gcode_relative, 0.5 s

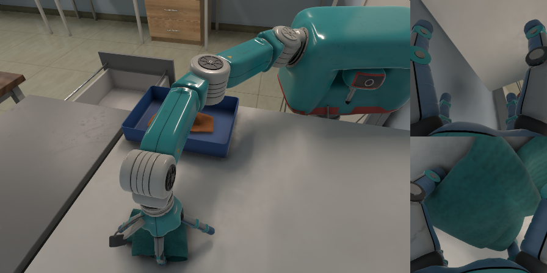R 551 -605 811, 0 1 -100, -100 5 0, 103, tips 0 -58 123, 96 0 108, 0 58 122, -96 0 108. L 520 72 1037, 0 0 -100, 0 -100 0, 126, tips 0 73 123, 73 0 123, 0 -73 123, -73 0 123. Camera 776 -525 1322, -71 2 -70, 3 100 0

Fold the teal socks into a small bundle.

T1 G91 G1 X0.0 Y0.1 Z0.6 A0.0 B0.0 C0.0 S87.4
T1 M100 (thumb) 0.0 4.6 0.3
T1 M100 (middle) 0.0 -1.1 0.2
